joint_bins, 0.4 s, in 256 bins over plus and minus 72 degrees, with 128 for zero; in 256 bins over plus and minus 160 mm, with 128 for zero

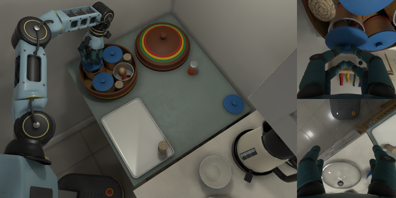R joints 72 11 -65 111 80 -115 3, 347 17 1099, 0 0 -100, 0 100 0, 112, tips 19 -66 131, 19 66 131, -19 66 131, -19 -66 131. L joints 62 111 -101 68 -63 95 -89, 78 629 974, -35 -45 -82, 79 -62 0, 14, tips 18 15 130, 19 -15 130, -19 -6 127, -19 6 127. Torso joints 780. Base. Camera 382 92 1898, -3 38 -93, 100 8 0

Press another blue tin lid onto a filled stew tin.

128 128 128 128 128 128 128 255 128 128 128 128 128 128 128 128 128 128 128 128 128 128 128 128 128 128 128 0 128 134 131 129 119 133 128 119 133 128 137 133 128 128 128 128
